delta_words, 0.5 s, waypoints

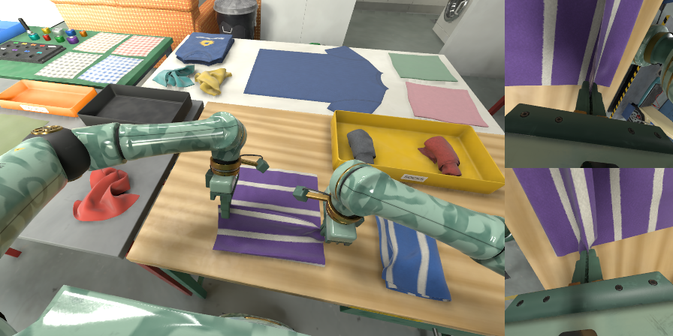R 177 505 204, 1 100 5, 13 -6 99, 2. L -67 503 250, -5 90 -43, -10 -43 -90, 2. Base. Head 10 52. Camera 1406, 0 79 62, 100 0 0

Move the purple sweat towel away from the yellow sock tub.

R down 21 away 8 tipaway 3 open 2 L right 1 down 20 away 10 tipnear 2 close 2
